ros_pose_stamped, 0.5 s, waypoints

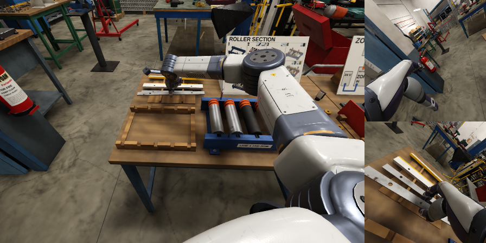R 741 -288 61, 1 0 -100, 89 -45 1, 20, tips 15 29 124, 24 64 126, 6 64 126, -10 42 56, -22 42 51. L 441 395 374, 42 0 -91, -91 0 -42, 96, tips 15 12 123, 21 -106 124, 4 -106 125, -13 -107 122, -28 -104 102. Base. Camera 122 -36 544, 61 -31 -72, -45 -89 0
right_pose: {position: {x: 0.7412, y: -0.2882, z: 0.0612}, orientation: {x: 0.851, y: 0.525, z: 0.002, w: 0.003}}
right_gripper: {position: 0.0200}
right_thumb: {thumb_x: 0.0148, thumb_y: 0.0290, thumb_z: 0.1243}
right_index: {index_x: 0.0235, index_y: 0.0639, index_z: 0.1257}
right_middle: {middle_x: 0.0064, middle_y: 0.0642, middle_z: 0.1255}
right_ring: {ring_x: -0.0104, ring_y: 0.0419, ring_z: 0.0559}
right_little: {little_x: -0.0219, little_y: 0.0416, little_z: 0.0507}
left_pose: {position: {x: 0.4414, y: 0.3953, z: 0.3740}, orientation: {x: -0.690, y: 0.691, z: -0.153, w: 0.153}}
left_gripper: {position: 0.0960}
left_thumb: {thumb_x: 0.0150, thumb_y: 0.0120, thumb_z: 0.1231}
left_index: {index_x: 0.0211, index_y: -0.1057, index_z: 0.1242}
left_middle: {middle_x: 0.0040, middle_y: -0.1062, middle_z: 0.1253}
left_ring: {ring_x: -0.0126, ring_y: -0.1069, ring_z: 0.1215}
left_little: {little_x: -0.0282, little_y: -0.1044, little_z: 0.1022}
base: {forward: 0.0000, left: 0.0000, turn_left: 0.000}

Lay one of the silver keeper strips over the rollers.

right_pose: {position: {x: 0.7277, y: -0.3044, z: 0.1301}, orientation: {x: 0.852, y: 0.524, z: 0.002, w: 0.003}}
right_gripper: {position: 0.0050}
right_thumb: {thumb_x: 0.0158, thumb_y: 0.0370, thumb_z: 0.1223}
right_index: {index_x: 0.0229, index_y: 0.0594, index_z: 0.1246}
right_middle: {middle_x: 0.0062, middle_y: 0.0595, middle_z: 0.1239}
right_ring: {ring_x: -0.0097, ring_y: 0.0415, ring_z: 0.0563}
right_little: {little_x: -0.0211, little_y: 0.0407, little_z: 0.0511}
left_pose: {position: {x: 0.4410, y: 0.3945, z: 0.3740}, orientation: {x: -0.690, y: 0.691, z: -0.153, w: 0.153}}
